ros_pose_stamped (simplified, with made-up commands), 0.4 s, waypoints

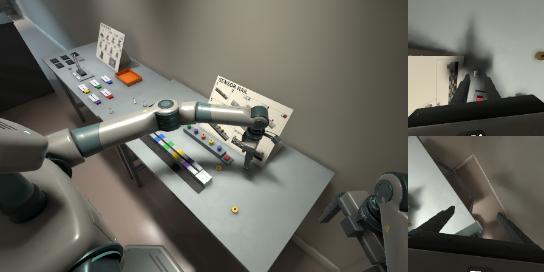R 525 -499 244, 0 0 -100, -65 -76 0, 128. L 721 -107 56, 0 0 -100, -95 -31 0, 36. Base. Camera 174 -387 814, 48 51 -71, 71 -70 -1
right_pose: {position: {x: 0.5245, y: -0.4989, z: 0.2437}, orientation: {x: -0.937, y: 0.348, z: 0.000, w: 0.000}}
right_gripper: {position: 0.1280}
left_pose: {position: {x: 0.7209, y: -0.1075, z: 0.0560}, orientation: {x: -0.808, y: 0.589, z: 0.001, w: 0.002}}
left_gripper: {position: 0.0363}
base: {forward: 0.0000, left: 0.0000, turn_left: 0.000}

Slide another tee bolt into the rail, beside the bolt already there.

right_pose: {position: {x: 0.5246, y: -0.4988, z: 0.2437}, orientation: {x: -0.937, y: 0.348, z: 0.000, w: 0.000}}
left_pose: {position: {x: 0.7202, y: -0.1082, z: 0.0336}, orientation: {x: -0.805, y: 0.593, z: 0.001, w: 0.002}}
base: {forward: 0.0000, left: -0.0001, turn_left: 0.000}
